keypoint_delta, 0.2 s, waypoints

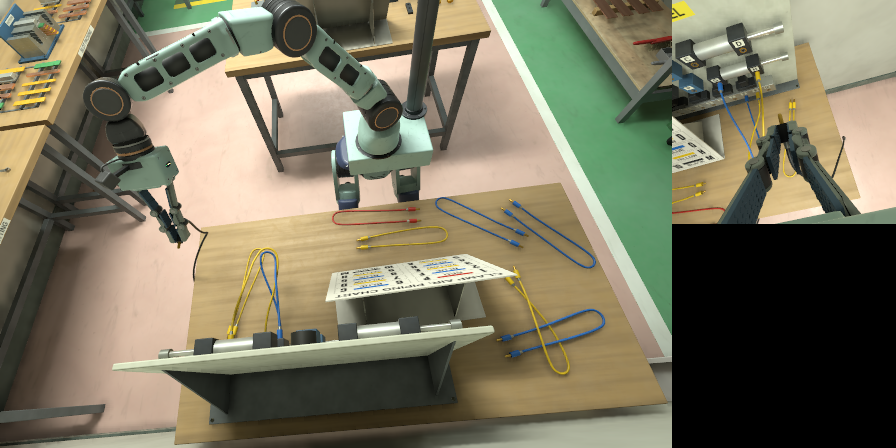R -415 590 299, 5 87 -50, -100 1 -9, 13. Base. Camera 967, -10 89 45, 99 11 0

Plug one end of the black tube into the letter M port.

R505489500487500500511500502
